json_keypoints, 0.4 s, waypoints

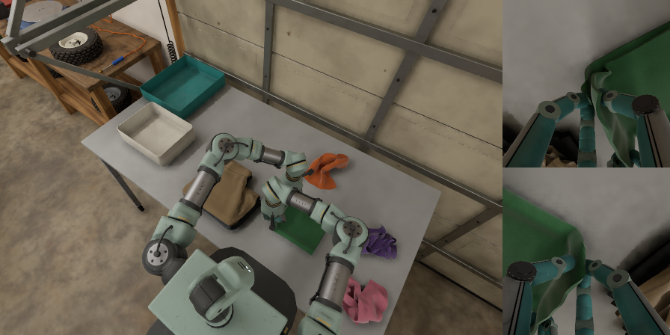R 436 110 881, 2 1 -100, -4 100 1, 6, tips 0 -23 145, 3 -3 147, -6 -1 147. L 568 108 881, 0 1 -100, 4 -100 -1, 3, tips 0 20 146, 4 -1 146, -5 -1 147. Base. Camera 1 -114 1959, 45 33 -83, 59 -81 0
{"right": {"points": [433.6, 108.4, 1001.0, 436.9, 96.5, 881.0, 435.9, 122.5, 881.2], "thumb": [0.0, -23.2, 145.1], "index": [2.7, -2.5, 147.0], "middle": [-6.0, -0.5, 147.3]}, "left": {"points": [568.4, 106.7, 1000.9, 568.8, 96.0, 880.8, 567.8, 119.4, 881.0], "thumb": [0.0, 20.2, 145.9], "index": [4.2, -0.6, 146.4], "middle": [-4.5, -0.7, 147.3]}, "base": [0.0, 0.0, 0.000]}

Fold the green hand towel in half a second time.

{"right": {"points": [437.0, 85.2, 1014.6, 439.4, 73.1, 894.1, 438.2, 105.4, 895.2], "thumb": [0.0, -19.0, 143.6], "index": [-11.0, -6.5, 138.8], "middle": [8.2, -4.8, 139.2]}, "left": {"points": [570.0, 84.8, 1015.5, 570.4, 76.3, 895.2, 569.3, 101.6, 896.1], "thumb": [0.0, 12.7, 142.9], "index": [-7.7, 4.4, 138.6], "middle": [9.3, 5.2, 139.1]}, "base": [0.1, 0.0, 0.000]}
